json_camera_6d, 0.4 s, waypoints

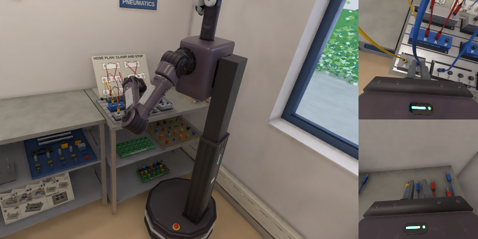R -68 -375 2031, -56 9 83, 80 -20 56, 22. L -324 -91 1381, -52 44 73, 69 -28 66, 11. Base. Camera 1612, 14 -85 -51
{"right": {"position": [-0.068, -0.375, 2.031], "rotation": [-0.217, -0.975, -0.043, 0.803, -0.203, 0.561], "gripper": 0.022}, "left": {"position": [-0.324, -0.091, 1.381], "rotation": [-0.501, -0.851, 0.160, 0.693, -0.284, 0.663], "gripper": 0.011}, "base": [0.000, 0.000, 0.000]}

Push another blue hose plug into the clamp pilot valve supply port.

{"right": {"position": [-0.071, -0.372, 2.032], "rotation": [-0.214, -0.976, -0.041, 0.803, -0.199, 0.561], "gripper": 0.022}, "left": {"position": [-0.323, -0.091, 1.381], "rotation": [-0.500, -0.851, 0.159, 0.693, -0.284, 0.662], "gripper": 0.000}, "base": [0.000, 0.000, 0.000]}
